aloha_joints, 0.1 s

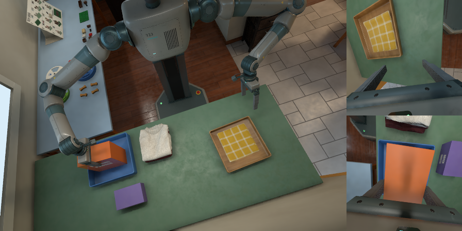R joints 41 72 -46 97 76 -88 -71, 518 -560 191, 0 0 -100, 100 0 0, 100. L joints 31 80 -66 137 36 -66 -18, 420 402 139, 38 3 -93, -92 -7 -38, 128. Torso joints 835. Base. Camera 865 -5 1244, -40 -5 -91, 23 96 -16
[0.537, 1.398, -1.148, 2.393, 0.626, -1.144, -0.320, 1.00, 0.718, 1.262, -0.803, 1.690, 1.334, -1.541, -1.233, 0.78, 0.835, 0.000, 0.000, 0.000]

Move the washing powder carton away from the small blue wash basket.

[0.533, 1.403, -1.150, 2.395, 0.621, -1.137, -0.316, 1.00, 0.746, 1.282, -0.783, 1.724, 1.355, -1.580, -1.218, 0.70, 0.835, 0.000, 0.000, 0.000]
